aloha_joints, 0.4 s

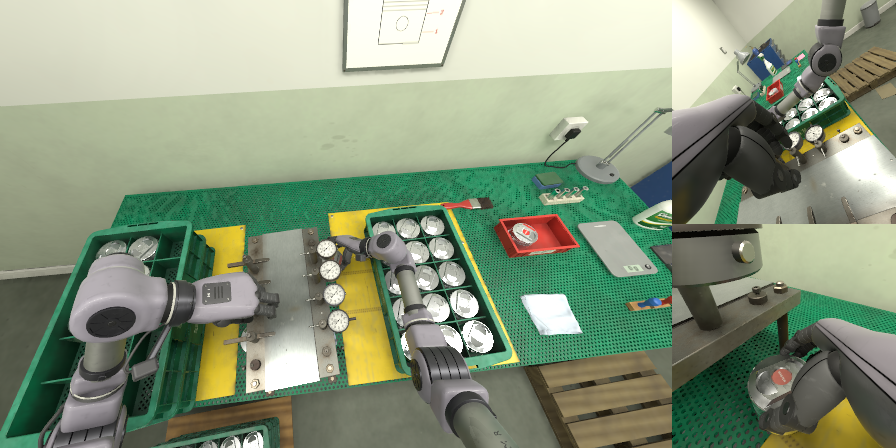R joints 29 -3 48 -131 64 146, 559 14 68, -31 52 -80, 86 51 0, 76, tips 15 5 125, 25 95 125, 5 97 125, -15 91 121, -37 90 109. L joints 14 35 129 -99 95 149, 330 151 333, 5 -17 -98, -26 95 -17, 28, tips 15 -26 125, 22 -69 125, 5 -68 125, -11 -40 66, -27 -38 59. Torso joints 490. Base. Head 0 58. Camera 229 0 829, 53 0 -85, 0 -100 0
[0.240, 0.608, 2.254, -1.726, 1.662, 2.597, 0.29, 0.015, -0.026, 0.125, 0.022, -0.069, 0.125, 0.005, -0.068, 0.125, -0.011, -0.040, 0.066, -0.027, -0.038, 0.059, 0.506, -0.058, 0.835, -2.283, 1.120, 2.545, 0.79, 0.015, 0.005, 0.125, 0.025, 0.095, 0.125, 0.005, 0.097, 0.125, -0.015, 0.091, 0.121, -0.037, 0.090, 0.109, 0.490, 0.000, 0.000, 0.000, -0.002, 1.013]

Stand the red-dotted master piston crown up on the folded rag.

[0.240, 0.607, 2.253, -1.727, 1.663, 2.596, 0.29, 0.015, -0.026, 0.124, 0.023, -0.069, 0.125, 0.005, -0.068, 0.125, -0.011, -0.040, 0.065, -0.027, -0.038, 0.059, 0.512, 0.022, 1.009, -2.259, 1.274, 2.660, 0.64, 0.019, 0.046, 0.117, 0.023, 0.070, 0.125, 0.005, 0.083, 0.125, -0.014, 0.083, 0.121, -0.037, 0.090, 0.109, 0.490, 0.000, 0.000, 0.000, 0.001, 1.012]
